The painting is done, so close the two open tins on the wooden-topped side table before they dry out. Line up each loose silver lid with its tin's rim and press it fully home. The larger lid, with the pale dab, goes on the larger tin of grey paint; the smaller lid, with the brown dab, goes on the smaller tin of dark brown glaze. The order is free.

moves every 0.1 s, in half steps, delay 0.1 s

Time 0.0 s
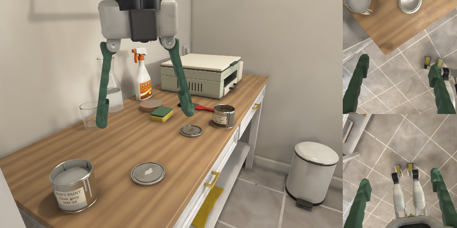C525 R633515370500600500596500527124e705435374 L490539329500600500596500527124e504453259

hold
L497506510500498500500e503494508
L495516524503492500500e506486518
L491532544504486502500e511478534
L487544562506482505500e507486550
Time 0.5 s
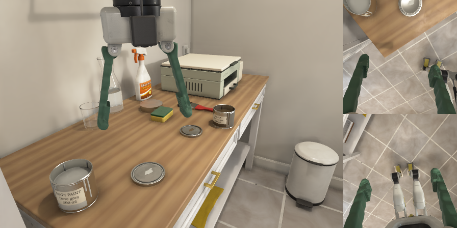C525 R633515370500600500596500527124e705435373 L489542334499600501595500532124e506450263

L487554572506480505500
L486558578509478506500
L487562580511476504500
L486564578511476504500
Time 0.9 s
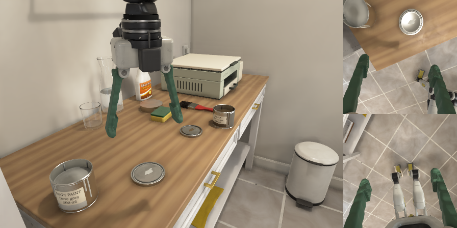C525 R633515370500600500596500527124e705435373 L486555350495600505588502547124e504453278

L486566575511476504500
L487570572512476506500
L488572564510476507500
L488572554509478506500
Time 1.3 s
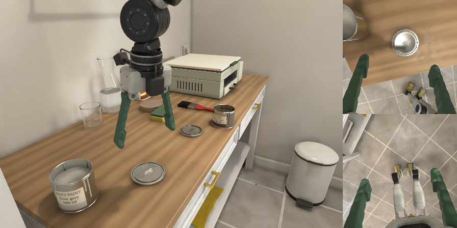C525 R633515370500600500596500527124e705435373 L483570365490599510578502563124e503461292

L490566540508482504500
L493558525508484504500
L496546515507488502500
L499532506506492501500
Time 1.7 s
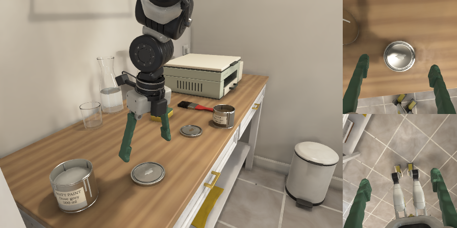C525 R633515370500600500596500527124e705435373 L481583372486598512570501572124e502468299

L500518503504496502500
hold
L500502500
hold
